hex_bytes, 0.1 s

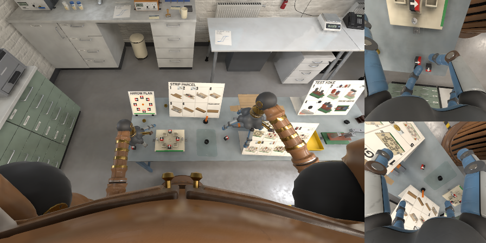R 363 809 364, 0 100 0, -100 0 0, 195, tips 0 -110 179, 109 0 179, 0 109 179, -109 0 179. L -296 994 345, 5 100 5, 77 0 -64, 30, tips 0 25 179, 146 0 158, -1 -25 179, -144 0 159. Base. Head 0 63. Camera 1106, 0 89 45, 100 0 0

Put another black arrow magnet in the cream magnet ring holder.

8008008008008008000008008008008008008008008008008008008007817AB8028037F5739D8A800800800800800800800800800800800800800800800800800
